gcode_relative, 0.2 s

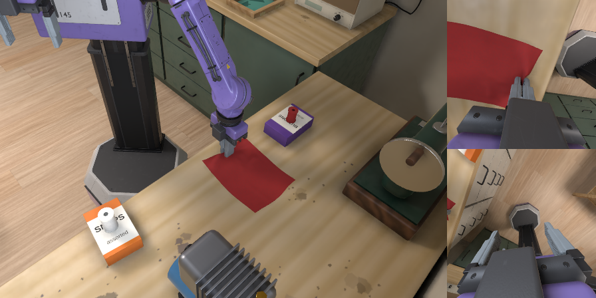R 418 -13 322, 0 0 -100, 0 -100 0, 94. L 452 430 13, 0 0 -100, -73 -69 0, 6. Camera 1099 400 763, -66 2 -75, -2 100 4

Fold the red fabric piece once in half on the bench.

T2 G91 G1 X0.7 Y0.5 Z0.1 A0.0 B0.0 C0.0 S7.5
